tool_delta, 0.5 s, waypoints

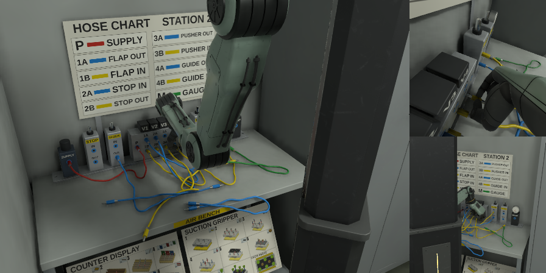R -105 696 1226, -36 92 17, 88 27 40, 0, tips 23 42 128, 25 67 131, 8 54 75, -14 52 67. Base. Camera 733, 0 46 89, 100 0 0

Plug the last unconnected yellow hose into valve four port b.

R513498504500500500500t502513493i502489493m500500500r500500500 B500500500
